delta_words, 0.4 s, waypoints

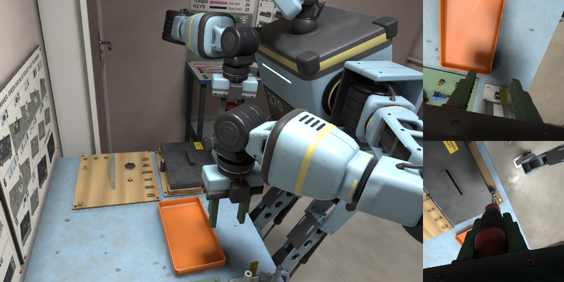R 79 353 754, -1 100 -3, 100 1 4, 29. L 71 440 478, 0 100 0, 96 0 28, 50. Base. Camera 1399, 4 48 88, 100 -9 0

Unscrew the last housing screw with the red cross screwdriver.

R left 5 up 15 away 13 tipaway 1 cw 27 tipright 1 close 29 L right 0
